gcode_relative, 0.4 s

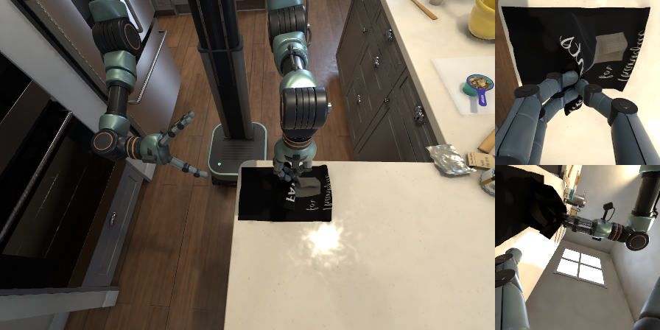R 575 59 1112, 3 100 -8, -33 9 94, 126, tips 0 -78 144, 12 104 128, -12 103 128. L 602 293 1058, 4 0 -100, 0 100 0, 0, tips 0 5 146, 12 -7 147, -12 -6 148. Camera 859 242 1586, -47 -11 -88, -6 99 -9

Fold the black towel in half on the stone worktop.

T2 G91 G1 X3.7 Y29.1 Z20.6
